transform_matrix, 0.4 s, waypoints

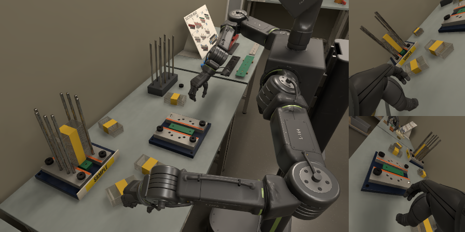R 384 0 97, 0 1 -100, 57 82 1, 39, tips 13 13 104, 20 65 105, 5 65 105, -9 33 56, -18 33 50. L 337 586 101, 0 0 -100, -98 20 0, 43, tips 13 -11 104, 20 -67 105, 5 -67 105, -8 -34 55, -18 -32 50. Base. Camera 103 882 691, 33 -72 -61, -91 -42 1
right matrix: -0.819 0.574 0.002 0.384 0.574 0.819 0.005 0.000 0.001 0.005 -1.000 0.097; gripper: 0.039; thumb: 0.013 0.013 0.104; index: 0.020 0.065 0.105; middle: 0.005 0.065 0.105; ring: -0.009 0.033 0.056; little: -0.018 0.033 0.050
left matrix: -0.198 -0.980 -0.004 0.337 -0.980 0.198 0.001 0.586 0.000 0.004 -1.000 0.101; gripper: 0.043; thumb: 0.013 -0.011 0.104; index: 0.020 -0.067 0.105; middle: 0.005 -0.067 0.105; ring: -0.008 -0.034 0.055; little: -0.018 -0.032 0.050
base: 0.000 0.000 0.000

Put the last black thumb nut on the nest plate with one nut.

right matrix: -0.453 0.891 0.002 0.458 0.891 0.453 0.004 -0.132 0.003 0.003 -1.000 0.091; gripper: 0.040; middle: 0.005 0.066 0.105; ring: -0.009 0.034 0.056
left matrix: -0.198 -0.980 -0.004 0.338 -0.980 0.197 0.002 0.586 -0.001 0.004 -1.000 0.101; thumb: 0.013 -0.012 0.104; ring: -0.008 -0.033 0.055
